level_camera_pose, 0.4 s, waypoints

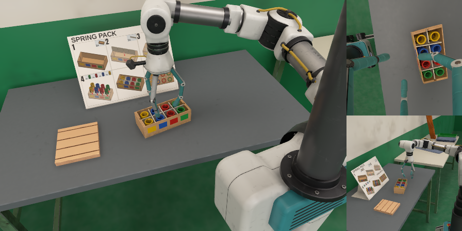R -55 547 658, -1 100 1, 30 0 95, 70, tips 0 -42 200, 36 20 199, -36 20 199. Base. Camera 713, -2 67 74, 100 3 0
R486637415499600501530500595070t500500500i500500500m500500500 B500500500

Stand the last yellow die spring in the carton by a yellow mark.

R491632411500600500530500595080t500496500i505503500m495503500
